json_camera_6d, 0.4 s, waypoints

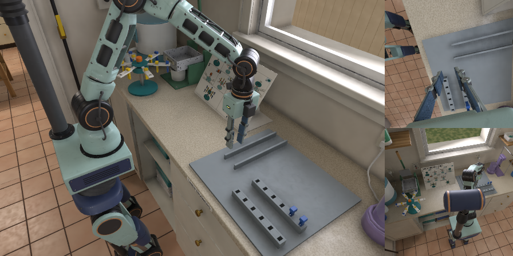R 146 40 912, -1 78 63, 84 -34 43, 36. Base. Camera 793, 0 -78 -63
{"arm": {"position": [0.146, 0.040, 0.912], "rotation": [-0.549, -0.528, 0.648, 0.836, -0.341, 0.430], "gripper": 0.036}, "base": [0.000, 0.000, 0.000]}

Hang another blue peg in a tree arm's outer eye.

{"arm": {"position": [0.251, 0.123, 0.825], "rotation": [-0.513, -0.535, 0.671, 0.858, -0.323, 0.399], "gripper": 0.036}, "base": [0.000, 0.000, 0.000]}
